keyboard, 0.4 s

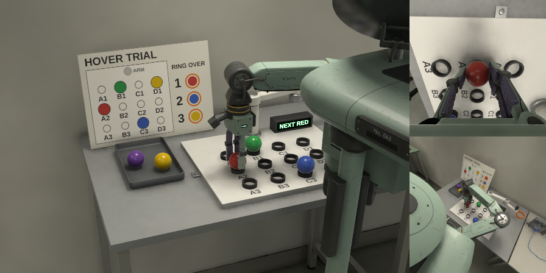R 82 731 1321, 0 100 0, -34 0 94, 46. Base. Camera 789, -1 45 89, 100 2 0

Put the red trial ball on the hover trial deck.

> f1 z21
